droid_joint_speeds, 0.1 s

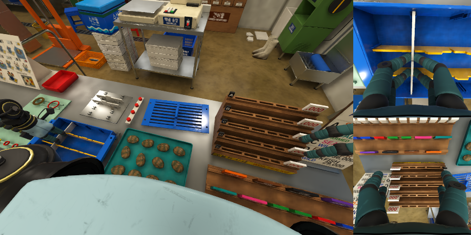R joints 109 89 -71 135 119 -116 -37, 284 -312 312, 0 0 -100, 0 100 0, 112, tips 19 -66 131, 19 66 131, -19 66 131, -19 -66 131. L joints 66 121 -98 100 -82 60 -113, 196 616 44, 0 -1 -100, 1 -100 1, 0, tips 19 8 130, 19 -7 131, -19 -7 131, -19 7 131. Torso joints 681. Base. Camera 125 18 567, 52 14 -84, 25 -97 0

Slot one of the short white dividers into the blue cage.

[0.00, 0.00, 0.00, 0.00, -0.01, 0.00, 0.00, 0.00, 0.000, 0.000, 0.000, 0.000, 0.000, 0.000, 0.000, 0.000, 0.000, 0.000, 0.000, 0.000, 0.09, -0.05, -0.13, -0.04, -0.05, -0.04, 0.01, 1.00, 0.000, 0.000, 0.000, 0.000, 0.000, 0.000, 0.000, 0.000, 0.000, 0.000, 0.000, 0.000, 0.001, 0.000, 0.000, 0.00]
